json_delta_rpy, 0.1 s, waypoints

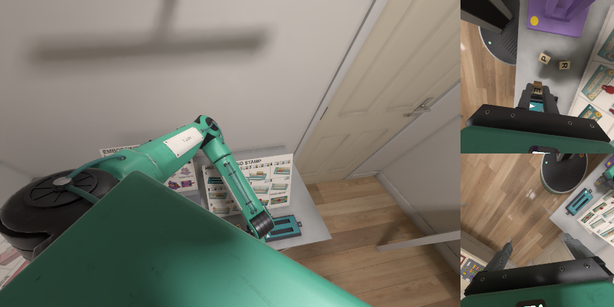R 406 -412 494, 0 0 -100, 0 100 0, 110. L 285 12 70, 0 0 -100, 80 60 0, 23. Base. Head 29 52. Camera 121 34 823, 54 30 -78, 48 -88 0

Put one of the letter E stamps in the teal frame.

{"right": {"position": {"x": 0.1, "y": 0.5, "z": 0.0}, "rotation": {"roll": -0.1, "pitch": -0.1, "yaw": 0.0}}, "left": {"position": {"x": 10.8, "y": -4.4, "z": 46.8}, "rotation": {"roll": 0.0, "pitch": 0.0, "yaw": -0.5}, "grip": 0.00}, "base": {"forward": -0.2, "left": -0.3, "turn_left": 0.0}, "head": {"pan": -0.5, "tilt": -0.1}}
